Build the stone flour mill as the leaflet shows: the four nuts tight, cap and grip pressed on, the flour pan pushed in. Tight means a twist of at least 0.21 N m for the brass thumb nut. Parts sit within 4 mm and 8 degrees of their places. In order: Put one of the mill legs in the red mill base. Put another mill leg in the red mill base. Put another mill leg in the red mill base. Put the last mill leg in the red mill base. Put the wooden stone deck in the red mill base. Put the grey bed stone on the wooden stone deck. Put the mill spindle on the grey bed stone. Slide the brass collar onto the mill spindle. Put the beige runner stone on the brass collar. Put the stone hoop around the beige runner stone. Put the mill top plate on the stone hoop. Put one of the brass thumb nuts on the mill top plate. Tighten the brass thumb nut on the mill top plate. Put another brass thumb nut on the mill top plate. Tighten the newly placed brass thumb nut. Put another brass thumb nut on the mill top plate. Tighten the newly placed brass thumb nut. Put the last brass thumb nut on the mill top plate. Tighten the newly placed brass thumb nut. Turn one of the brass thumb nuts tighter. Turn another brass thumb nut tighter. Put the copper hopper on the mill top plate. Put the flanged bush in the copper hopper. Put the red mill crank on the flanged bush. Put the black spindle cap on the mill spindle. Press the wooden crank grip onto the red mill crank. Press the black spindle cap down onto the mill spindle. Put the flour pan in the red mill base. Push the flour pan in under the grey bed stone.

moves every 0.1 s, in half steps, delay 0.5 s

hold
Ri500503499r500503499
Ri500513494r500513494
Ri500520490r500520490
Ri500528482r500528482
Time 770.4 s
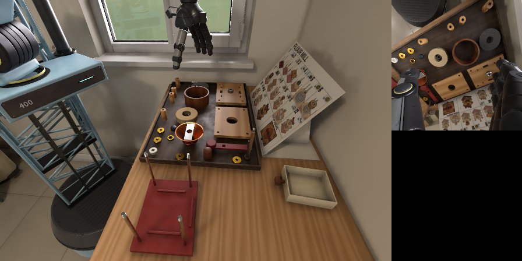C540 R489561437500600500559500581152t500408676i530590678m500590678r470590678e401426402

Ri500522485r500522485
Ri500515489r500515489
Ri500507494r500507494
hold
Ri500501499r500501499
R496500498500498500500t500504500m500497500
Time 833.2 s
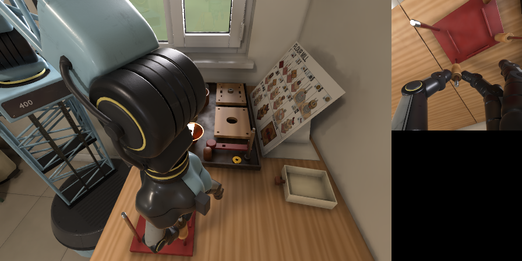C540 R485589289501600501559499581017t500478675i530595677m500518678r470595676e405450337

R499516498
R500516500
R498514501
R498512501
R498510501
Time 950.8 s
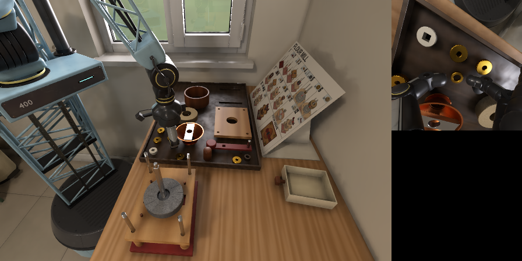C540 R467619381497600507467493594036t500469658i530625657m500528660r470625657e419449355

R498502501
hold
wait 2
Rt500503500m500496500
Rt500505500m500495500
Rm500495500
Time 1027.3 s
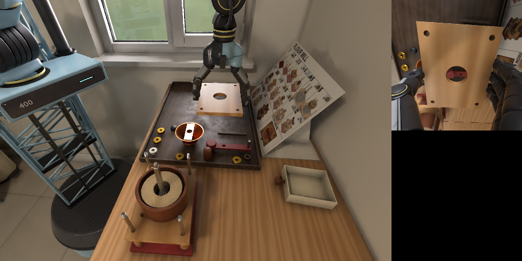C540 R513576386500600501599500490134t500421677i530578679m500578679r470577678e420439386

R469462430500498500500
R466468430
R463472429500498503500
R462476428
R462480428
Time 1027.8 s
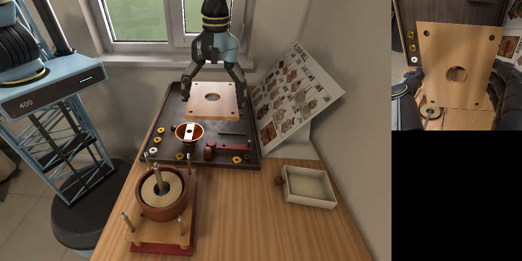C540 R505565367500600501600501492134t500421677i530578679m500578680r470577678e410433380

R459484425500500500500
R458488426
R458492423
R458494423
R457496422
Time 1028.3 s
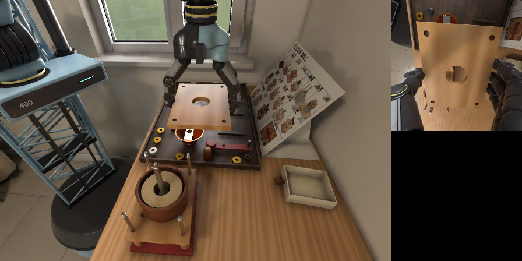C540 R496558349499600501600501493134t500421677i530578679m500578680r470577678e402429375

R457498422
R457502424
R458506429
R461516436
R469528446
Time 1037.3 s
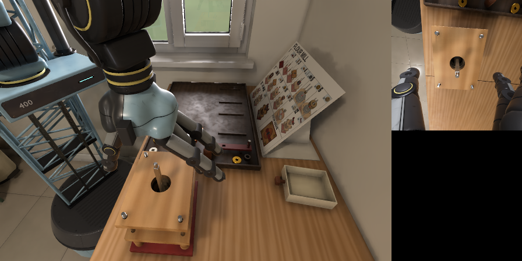C540 R473566309499600501600501494152t500407676i530624657m500591678r470625657e394431358

hold
R499502508500498500500t500503500m500497500
R495502519500494500500t500506500m500493500
R492506540500488500500t500509500m500491500
R488508559500482500500t500510499m500490499
R487508575500476500500t500510499m500490499
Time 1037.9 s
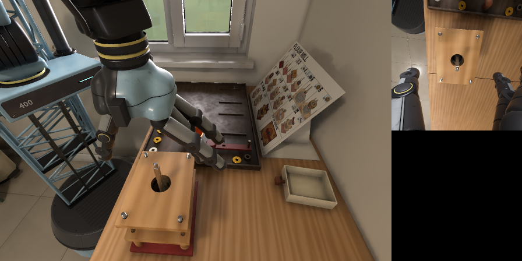C540 R473560309499600501600501494152t500407676i530624657m500591678r470625657e391429361

R484508585500474500500t500509499m500489499
R484508591500472500500t500507500m500489500
R484512591500472500500t500506500m500489500
R485514589500472500500t500506500m500489501
R484518588500472500500t500507499m500489500
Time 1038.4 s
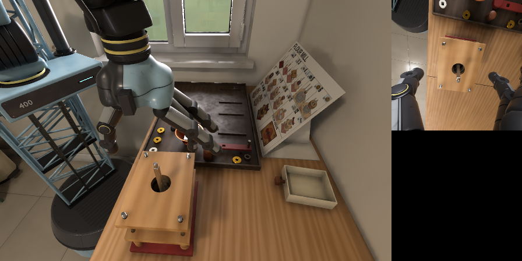C540 R471562318499600501600501504137t500418676i530624657m500579678r470625657e390427364

R483522586500472500500t500508500m500489500
R483528584500472500500t500509500m500488500
R486534581502472499500t500509500m500488500
R487542583503470500500t500509500m500488500
R488548580501470502500t500509500m500488500
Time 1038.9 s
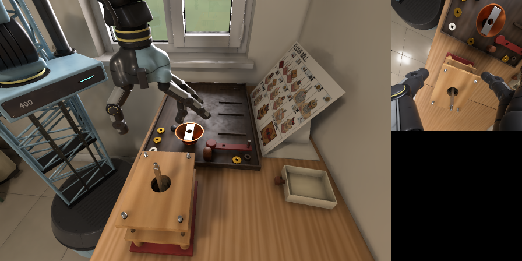C540 R467565341499600500596501529110t500428676i530624657m500562678r470625657e385422373

R488550574500470500500t500509500m500488500
R489552569500470500500t500509500m500488500
R486556565502472499500t500509500m500495500
R485562564502472499500t500510500m500495500
R482566564502472499500t500511500m500497500
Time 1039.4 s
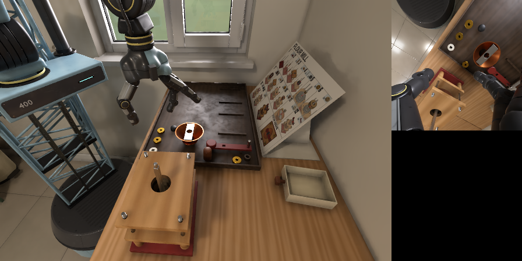C540 R463574363500600500585501553082t500440676i530625657m500545678r470625657e384421378

R484570559500476500500t500512500
R489572550500482500500t500512500
R492570538500488500500t500503499i500500501m500494499r500499501
R492564525t500510497i500497503m500481494r500496504
R494546515502498499500t500502500i500500501m500501500r500500501
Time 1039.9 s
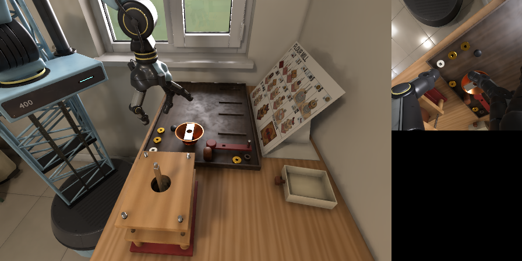C540 R460588380500600500568501573057t500452676i530625657m500533678r470625657e393424379

R496528508t500503500m500501500
R498512504t500501501m500510503
Rr500501499
Rm500504501
hold
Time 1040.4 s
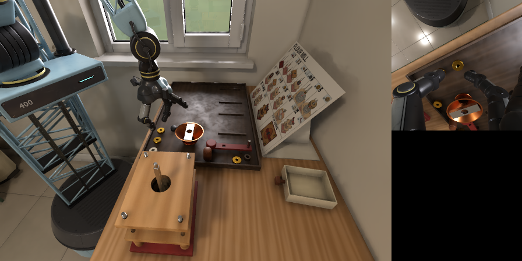C540 R457606390499600499559501581033t500465675i530624658m500521675r470623658e408432381

hold
R500504500
R499508498
R500512500
R500512500
R501512502
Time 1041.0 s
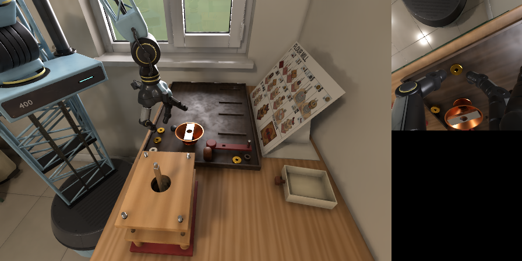C540 R457609391500600500559500581040t500467676i530625657m500530678r470623659e411434381

R498510501
R498510501
R498512501
R500512500
R500508500
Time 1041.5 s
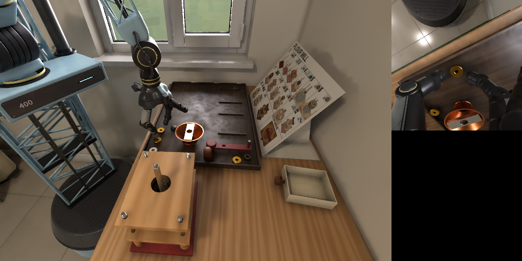C540 R457611391500600500559500581040t500467676i530625657m500530678r470623659e413435381

R500506500
R500504500
R500504500
R500504500
R500504500
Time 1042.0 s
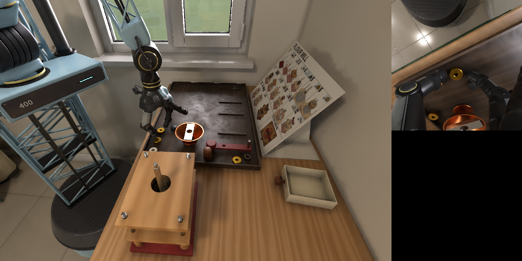C540 R457614391500600500559500581040t500467676i530625657m500530678r470623659e416437382

hold
hold
hold
hold
hold
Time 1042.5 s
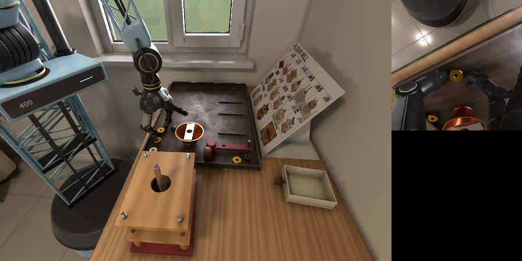C540 R457615391500600500559500581040t500467676i530625657m500530678r470623659e417438382

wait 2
R500500500
Rt500504500m500496500
R499500498
Rt500504500m500496500
Rt500504500m500496500
Rt500504500m500496500
Rt500504500m500496500
Rt500504500m500496500
Rt500501500m500498500
Rt500505498i500497503m500492497r500499500
Rt500509497i500493506m500485495r500495504
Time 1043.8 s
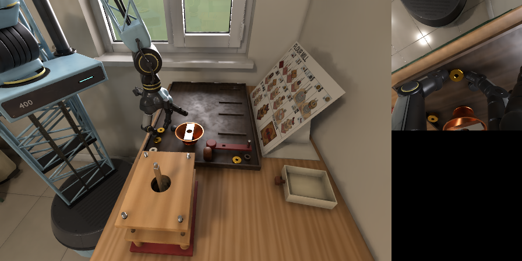C540 R457615391500600500559500581032t500471675i530625657m500526678r470623659e418438382

Rt500511496i500493506m500483493r500492506
Rt500511497i500492506m500483494r500493505
Rt500507498i500492506m500489497r500495504
R500496500t500504499i500492506m500494498r500498501
R500494503i500492505r500501499
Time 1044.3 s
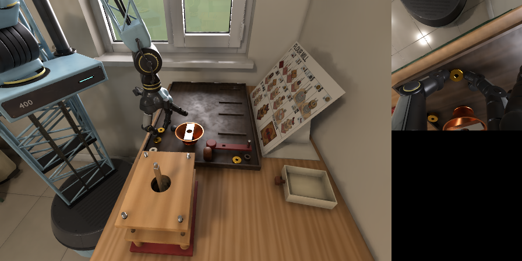C540 R457615391500600500559500581027t500473676i530624657m500523678r470622659e418438382

R498488501i500492505m500493498
R498484501
R499480498i500493504
R499476498
R500472500
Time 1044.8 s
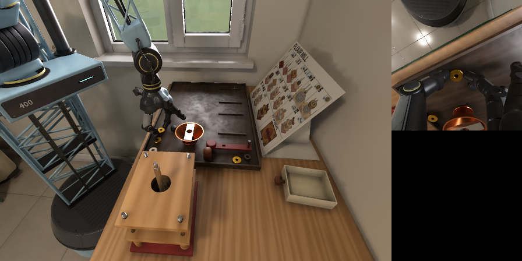C540 R457615391500600500559500581025t500474675i530612667m500523678r470606671e417438382

R498468501t500506498i500496502m500490497
R498476501t500507498m500489496
Rt500508498i500497501m500487496r500504497
Rt500509497i500497501m500485495
Rt500510497i500497501m500484495
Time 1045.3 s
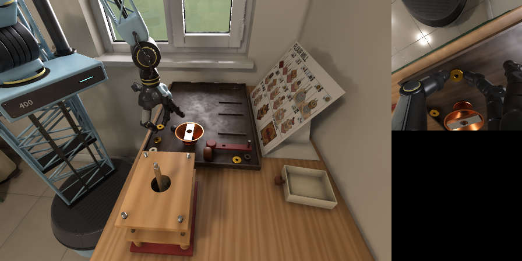C540 R457610391500600500559500581026t500474675i530602673m500523678r470604673e413435382

Rt500511496i500497501m500483494
R500494497500498500500
R501484494m500484494
R500468490500494500500
R499454483500490500500
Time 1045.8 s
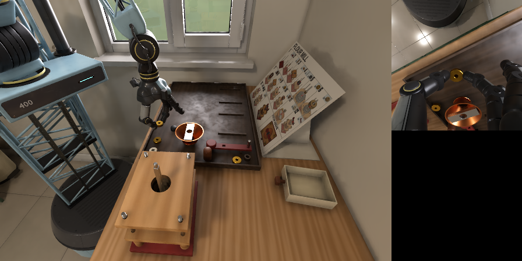C540 R456606392500600500559500581024t500474675i530596675m500522678r470602674e409432382

R501442476500484500500
R504434471500482500500
R502430462500478500500
R501432453500476500500
R502442442500474500500
R505454437501472502500
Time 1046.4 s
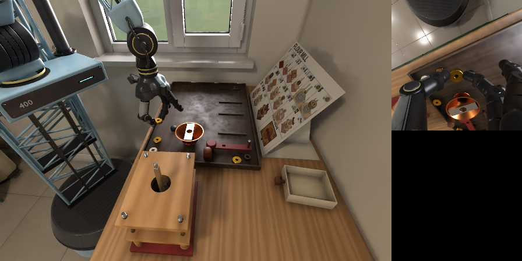C540 R456601390500600500555500583024t500475675i530594676m500522678r470602674e404429380

R505464434501470502500
R504470432500468500500
R503472431498468501500
R503474431498468501500
R504474429500470500500
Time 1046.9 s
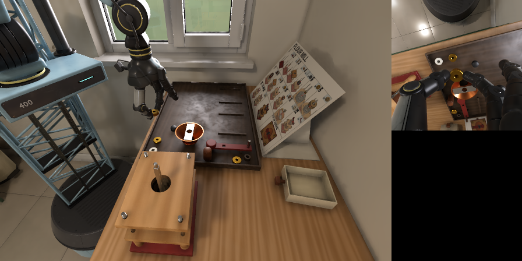C540 R457584379501600500538500593024t500475675i530594676m500522678r470602674e387422376

R504476429500470500500
R505480427500470500500
R505486424500472500500
R504494422499474498500
R505502424499478498500
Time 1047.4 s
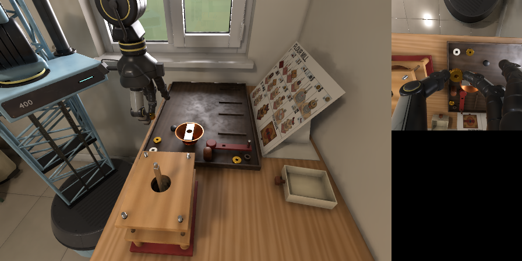C540 R458576361500600500510500600024t500475675i530594676m500522678r470602674e380422370

R504510432498482501500
R505514439498486501500
R504516461499490498500
R502518480499496498500
R501512494t500509498m500485495r500506496
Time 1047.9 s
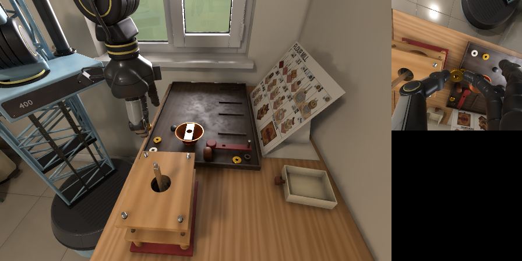C540 R459571342500600500484500599024t500475675i530594676m500522678r470602674e376424361

Rt500506499m500491497
Rt500504499m500493498
Ri500502500r500506496
Ri500502499r500506496
R500502500i500502499
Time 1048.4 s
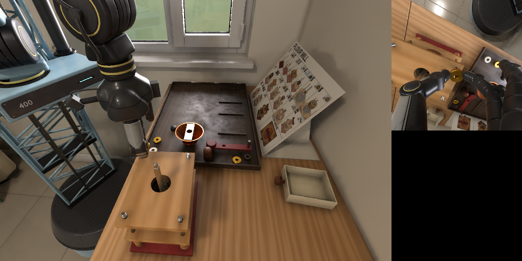C540 R460575329500600500473500596024t500475675i530594676m500522678r470602674e378428352

hold
R500504500
R501504502
R501504502
R502504499
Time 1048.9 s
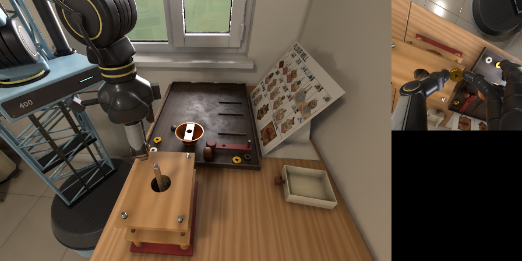C540 R460576329500600500473500596025t500474676i530596676m500522678r470603673e378428352

hold
R502502499
R500502500
R500504500
R498504501
